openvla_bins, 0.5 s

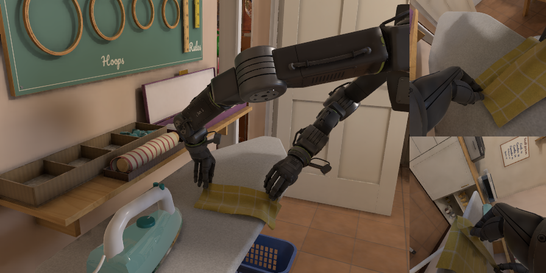R 188 161 950, -52 83 20, -38 -1 -93, 0, tips 15 36 105, 14 43 106, 4 40 105, -10 36 101, -23 39 91. L 6 139 1025, -2 100 -4, -39 -5 -92, 0, tips 12 -36 105, 17 -45 106, 5 -41 107, -11 -38 102, -23 -40 92. Base. Camera 1366, 0 -95 -30

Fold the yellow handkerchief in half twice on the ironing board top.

132 133 139 125 127 128 0 128 128 128 128 128 128 128 128 128 128 128 128 128 128 128 132 134 139 126 127 129 1 128 128 128 128 128 128 128 128 128 128 128 128 128 128 128 128 128 128
